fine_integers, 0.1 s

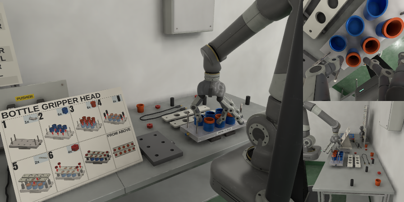R 352 -37 100, 0 0 -100, -76 -65 0, 57, tips 0 -41 176, 30 124 157, 0 39 178, -30 124 157. Base. Camera -268 625 524, 80 -48 -36, -53 -85 -4
35210,-3744,10033,-28561,13051,35,5728,0,-4132,17552,3034,12408,15711,0,3926,17809,-3034,12433,15693,0,0,0

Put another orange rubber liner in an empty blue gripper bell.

35328,-3779,11009,-28560,13050,28,5763,0,-4173,17559,3034,12437,15681,0,3978,17807,-3034,12402,15698,0,-1,-1
